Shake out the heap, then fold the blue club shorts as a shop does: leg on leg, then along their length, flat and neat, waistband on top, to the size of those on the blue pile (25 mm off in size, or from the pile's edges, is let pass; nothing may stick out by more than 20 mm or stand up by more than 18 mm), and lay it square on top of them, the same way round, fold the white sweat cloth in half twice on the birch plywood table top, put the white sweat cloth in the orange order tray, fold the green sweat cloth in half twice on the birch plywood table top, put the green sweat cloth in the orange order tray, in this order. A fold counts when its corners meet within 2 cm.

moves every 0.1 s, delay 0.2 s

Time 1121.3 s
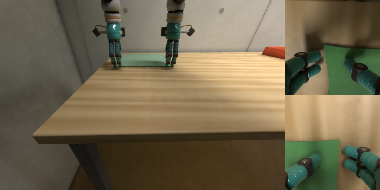C533 R530534374500600505500505400034t500474645i512525647m488525647e559466303 L472534373500600505499495600035t500526645i512475647m488475647e442471302 E500532

R499504501 L500503500
R500503501501500500500 L501503500
R500503501 L500503500
R500503500 L500504500
R500500500 L500500500
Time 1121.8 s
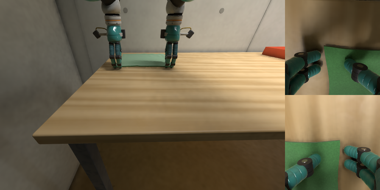C533 R530535374500600506500506400034t500474645i512525647m488525647e559467302 L472535373500600505499495600035t500526645i512475647m488475647e443472302 E500532

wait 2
Rt500499500
hold
Lt500501500
Rt500501500i500499500m500499500 Lt500499500i500501500m500501500
Rt500505500i500495500m500495500 Lt500495500i500505500m500505500
hold
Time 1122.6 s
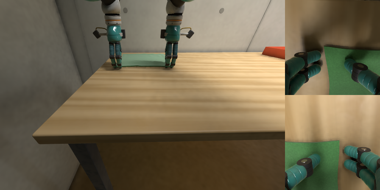C533 R530535374500600506500506400035t500473645i512525647m488525647e559467303 L472535373500600505499495600035t500526645i512475647m488475647e442472302 E500532

Rt500505500i500494500m500495500 Lt500495500i500505500m500505500
Rt500505500i500494500m500495500 Lt500495500i500505500m500505500
R500501500t500505500i500494500m500495500 L500501500t500495500i500505500m500505500
R500502500t500505500i500494500m500495500 L500502500t500495500i500505500m500505500
R500503500t500505500i500494500m500495500 L500503500t500495500i500505500m500505500
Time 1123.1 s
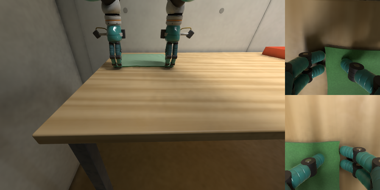C533 R530535374500600506500506400020t500481645i512517647m488518647e559467302 L472535373500600506499494600021t500519646i512482647m488482647e442472302 E500532

Rt500505500i500494500m500495500 L500503500t500495500i500505500m500505500
Rt500505500i500494500m500495500 Lt500495500i500505500m500505500
Rt500506500i500493500m500495500 Lt500495500i500505500m500505500
Rt500502499i500493499m500495500 Lt500494500i500506500m500506500
Ri500492499m500494500 Lt500494500i500506500m500506500
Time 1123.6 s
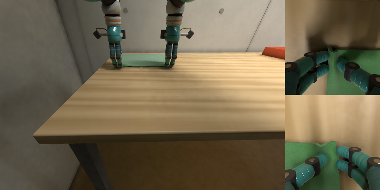C532 R530533376500600506499506400011t500485646i512514648m488511647e558465304 L473533376500600506501494600008t500514646i512488647m488489647e442470305 E500532

Ri500491499m500494500 Lt500499500i500506500m500506500
Ri500493499m500494500 Li500507499m500506499
R501502500i500493499m500494500 Li500508499m500507499
Rt500507497i500494497m500495497 L499503500t500491497i500507497m500507497
Rt500519492i500486493m500487493 L499503500499500500500t500479490i500515492m500515492
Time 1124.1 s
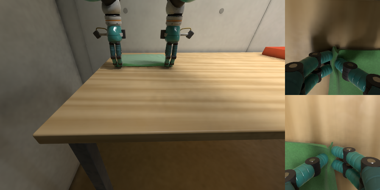C532 R530533376500600506499506400002t500484646i512504647m488503647e559465304 L473533376500600506501494600002t500513646i512494648m488494648e442470305 E500532

R500503501t500530484i500479487m500480487 Lt500469482i500523486m500523486
Rt500531482i500479487m500478487 Lt500467480i500525485m500525485
Lt500468480
Rt500526484i500488493 L499502500
Rm500477487
